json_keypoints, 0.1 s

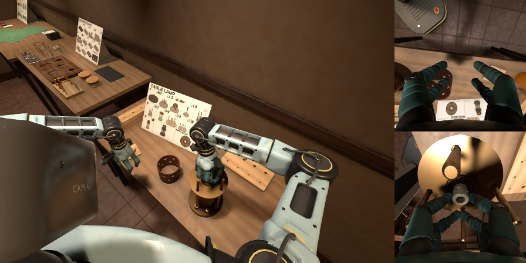R 405 -197 234, -21 -20 -96, 70 -71 0, 20, tips 19 -18 131, 19 19 131, -19 6 127, -19 -6 127. L 479 157 195, 1 2 -100, 54 84 2, 45, tips 19 31 131, 19 -30 131, -19 -31 131, -19 31 131. Base. Camera 55 -135 857, 69 0 -72, 2 -100 2
{"right": {"points": [430.3, -172.8, 349.1, 391.0, -182.6, 234.4, 419.4, -211.3, 234.3], "thumb": [18.6, -17.5, 130.6], "index": [18.6, 19.0, 130.6], "middle": [-18.6, 5.8, 127.4], "ring": [-18.6, -5.9, 127.4]}, "left": {"points": [477.6, 155.2, 314.8, 496.8, 184.9, 195.6, 461.6, 129.8, 194.1], "thumb": [18.9, 31.2, 131.1], "index": [18.6, -30.5, 130.7], "middle": [-18.6, -30.9, 131.3], "ring": [-18.6, 30.5, 131.1]}, "base": [0.0, 0.0, 0.000]}

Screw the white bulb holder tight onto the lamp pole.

{"right": {"points": [435.3, -183.9, 349.6, 398.8, -175.9, 234.8, 402.4, -201.0, 234.7], "thumb": [18.8, -5.0, 126.2], "index": [18.6, -1.4, 122.7], "middle": [-18.6, -2.6, 122.6], "ring": [-18.6, 2.5, 122.7]}, "left": {"points": [477.0, 154.7, 314.6, 496.3, 184.7, 195.4, 461.0, 129.4, 193.9], "thumb": [18.9, 30.3, 131.3], "index": [18.6, -30.2, 130.7], "middle": [-18.6, -30.3, 131.4], "ring": [-18.6, 30.9, 131.2]}, "base": [0.2, 0.0, 0.000]}
